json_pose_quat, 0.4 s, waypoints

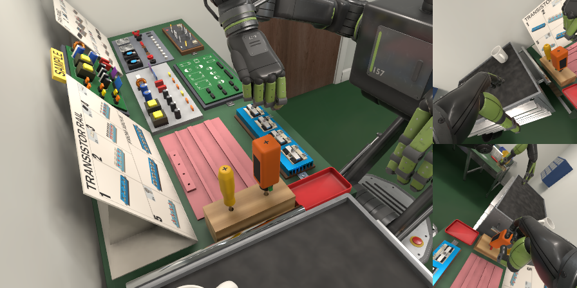R 520 21 1068, 0 0 -100, 9 100 0, 7, tips 18 31 106, 18 63 108, 7 43 74, -10 40 66, -21 39 59. L 458 289 1124, 0 0 -100, -100 0 0, 96, tips 15 12 123, 21 -106 124, 4 -106 125, -13 -107 122, -28 -104 102. Base. Camera 814 425 1431, -30 -67 -68, -87 49 -10
{"right": {"position": [0.520, 0.021, 1.068], "rotation": [0.001, -0.047, -0.999, -0.002], "gripper": 0.007, "thumb": [0.018, 0.031, 0.106], "index": [0.018, 0.063, 0.108], "middle": [0.007, 0.043, 0.074], "ring": [-0.010, 0.040, 0.066], "little": [-0.021, 0.039, 0.059]}, "left": {"position": [0.458, 0.289, 1.124], "rotation": [0.001, 0.707, -0.707, -0.001], "gripper": 0.096, "thumb": [0.015, 0.012, 0.123], "index": [0.021, -0.106, 0.124], "middle": [0.004, -0.106, 0.125], "ring": [-0.013, -0.107, 0.122], "little": [-0.028, -0.104, 0.102]}, "base": [0.000, 0.000, 0.000]}

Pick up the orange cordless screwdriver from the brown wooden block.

{"right": {"position": [0.543, 0.071, 1.064], "rotation": [-0.003, -0.042, -0.999, -0.002], "index": [0.018, 0.063, 0.107], "middle": [0.007, 0.044, 0.074], "ring": [-0.010, 0.041, 0.066]}, "left": {"position": [0.458, 0.290, 1.123]}}
